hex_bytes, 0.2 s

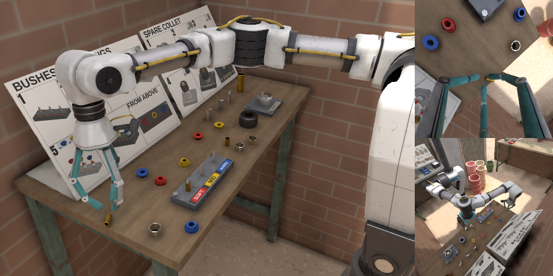R -215 538 575, 6 99 -14, -22 -13 -97, 26, tips 0 -19 200, 17 10 200, -17 10 199. Base. Camera 573, 0 54 84, 100 0 0

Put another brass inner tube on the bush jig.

80281D7EB74685C8FADA2800800800800800800800800800800800800
